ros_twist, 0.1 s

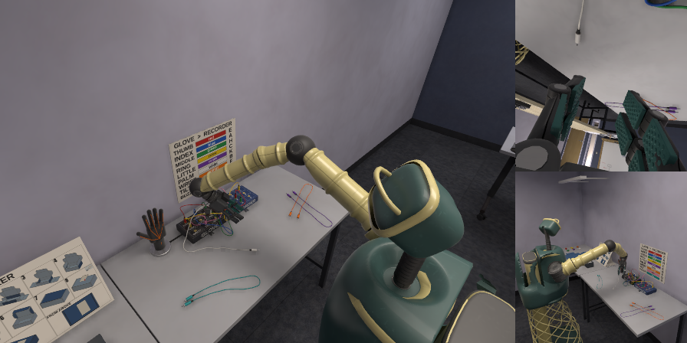R 781 -108 174, -49 -53 -69, 74 -68 0, 50. Base. Camera -9 565 1152, 58 -58 -58, -70 -72 3

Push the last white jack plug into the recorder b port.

twist: {linear: {x: -0.135, y: 0.002, z: -0.156}, angular: {x: -0.55, y: 0.49, z: 0.11}}
gripper: {position: 0.050}
cmd_vel: {linear: {x: 0.000, y: 0.000}, angular: {z: 0.00}}
